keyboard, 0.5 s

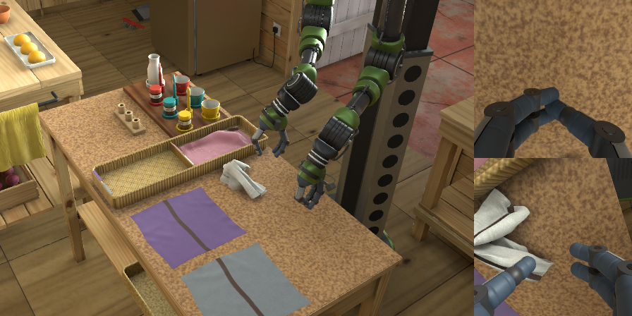R 137 1078 1424, -8 99 -9, 97 10 22, 36, tips 0 -27 145, 12 26 147, -12 26 147. L 244 1107 1215, 0 100 0, -82 0 -57, 0, tips 0 0 143, 12 -2 145, -12 -3 145. Base. Camera 1183, 2 61 79, 100 -3 0

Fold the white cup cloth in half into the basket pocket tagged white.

R> a1 r2 w14 k6 e17 j2
